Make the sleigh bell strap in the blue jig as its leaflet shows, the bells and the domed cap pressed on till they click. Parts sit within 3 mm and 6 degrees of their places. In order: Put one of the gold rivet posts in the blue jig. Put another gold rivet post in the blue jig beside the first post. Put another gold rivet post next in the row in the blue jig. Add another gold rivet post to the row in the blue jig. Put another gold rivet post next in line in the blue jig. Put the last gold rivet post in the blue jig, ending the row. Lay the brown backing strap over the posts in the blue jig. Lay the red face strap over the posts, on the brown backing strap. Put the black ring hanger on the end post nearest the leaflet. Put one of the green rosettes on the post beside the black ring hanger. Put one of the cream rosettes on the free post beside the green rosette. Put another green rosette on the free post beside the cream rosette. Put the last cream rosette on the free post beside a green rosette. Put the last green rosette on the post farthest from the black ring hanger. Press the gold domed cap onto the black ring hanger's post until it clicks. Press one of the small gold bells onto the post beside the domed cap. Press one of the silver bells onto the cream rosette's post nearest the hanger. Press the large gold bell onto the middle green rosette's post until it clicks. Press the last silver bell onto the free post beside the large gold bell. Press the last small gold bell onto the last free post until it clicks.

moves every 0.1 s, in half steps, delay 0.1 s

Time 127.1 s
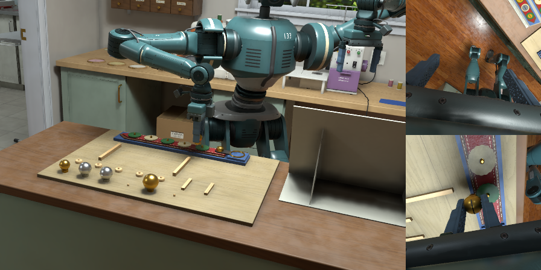C520 R506624580498600499531502595027e437556608 L627565597497600503403498476110e675511655

R512508517
hold
hold
R500500498
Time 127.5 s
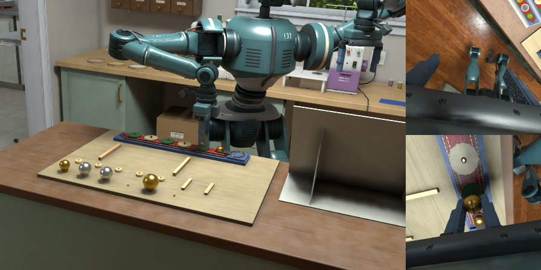C520 R509625584498600499531501595027e438556607 L627565597497600503403498476110e675511655

hold
R500502500
R500506502
R498512501
R498516500
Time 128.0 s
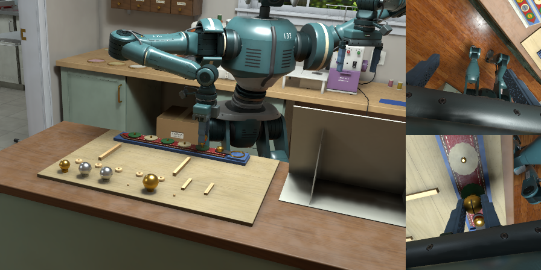C520 R509626584498600499531501595027e438556607 L627565597497600503403498476110e675511655

R500520500
R500520500
R500514500
R500512500
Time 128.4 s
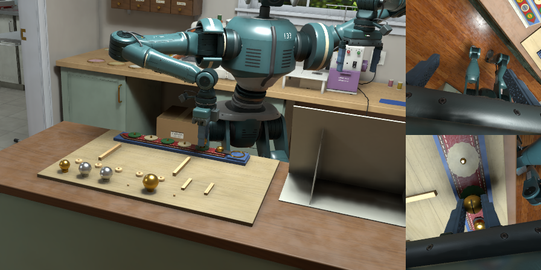C520 R509629584498600499531502595027e438557606 L627565597497600502403498476110e675511655

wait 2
R498508500500502500500
R498502500
R498498500
R498492500
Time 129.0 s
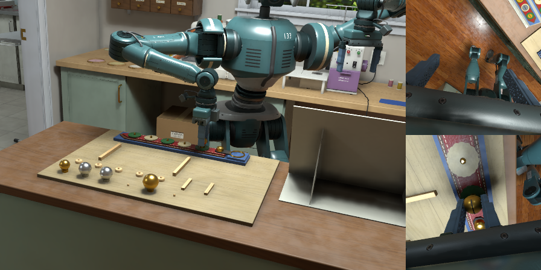C520 R509629584498600499532502595027e438557606 L627565597497600503403498476110e675511655

hold
hold
hold
R500502500
R500506500
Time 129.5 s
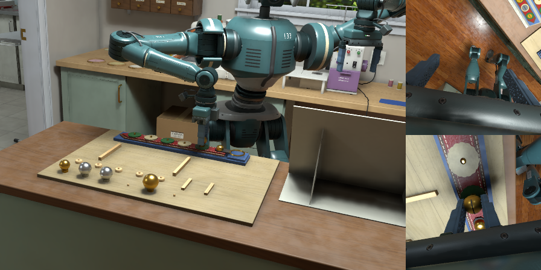C520 R509628584498600499532502595027e438557606 L627565597497600503403498476110e675511655

hold
R498502500500500500514
R498500500500500500513
hold
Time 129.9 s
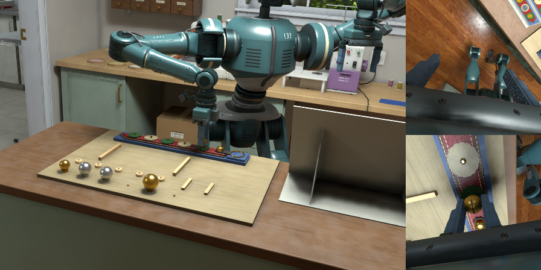C520 R509629584498600499532502595032e438557606 L627565597497600503403498476110e675511655

hold
hold
R502490500
R502480500500500500510
R502468500
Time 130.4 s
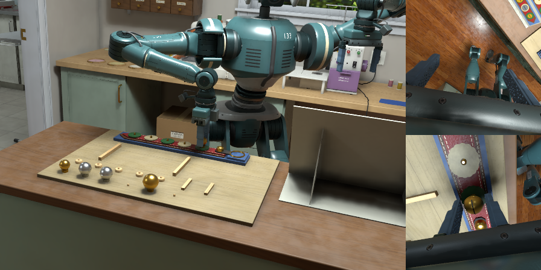C520 R509628584498600499532502595040e438557606 L626565597497600503403498476110e675511655

R497462497
R475460477
R450464454
R430476435
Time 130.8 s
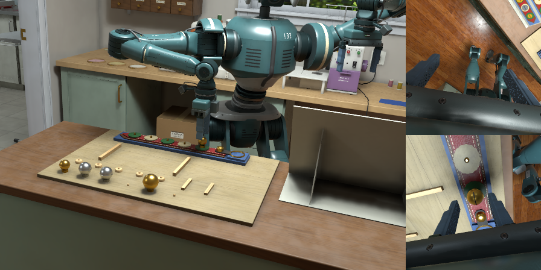C520 R507620582498600499532502595050e437556609 L627565597497600503403498476110e675511655

R419488426
R418496424
R416500425
R416500425
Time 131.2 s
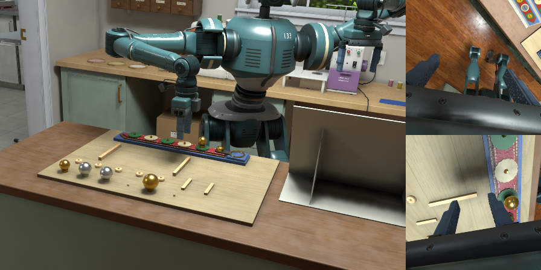C520 R491617568499600499532501595050e433556616 L626565597497600503403498476110e675511655

R414502425
R412504422
R413508420500500502500e510492478 Le500500500
R413508420e516490469
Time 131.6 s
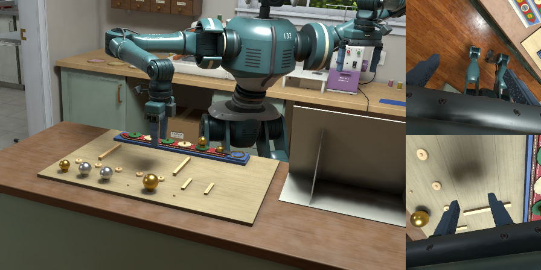C520 R473617552499600499532501595050e433556616 L627565597497600503403498476110e675511655

R413508420e520490462
R414514423
R420518424
R434522436
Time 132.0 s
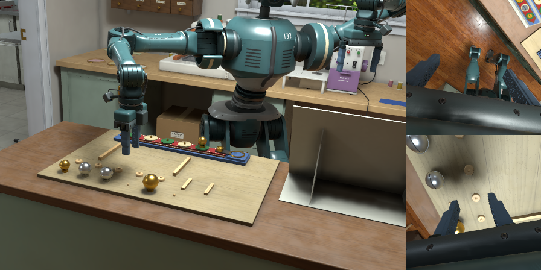C520 R455619536499600500532501595050e437555609 L627565597497600502403498476110e675511655

R447522450
R465522468
R482518481
R494512492
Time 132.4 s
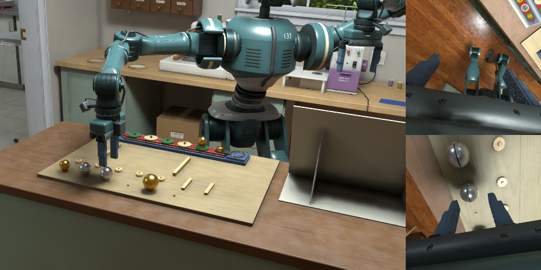C520 R443624526498600500532501595050e443556600 L626565597497600503403498476110e675511655

hold
hold
hold
R500510498
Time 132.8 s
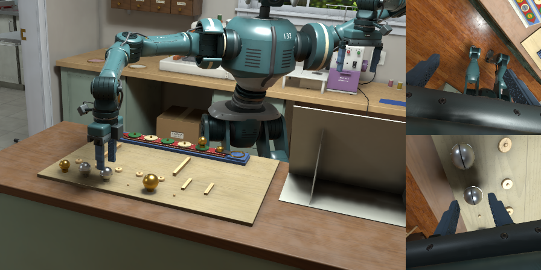C520 R442625525498600499532501595050e444556599 L627565597497600503403498476110e675511655

R499522498500498500500
R499532498
R498534500
R500530500
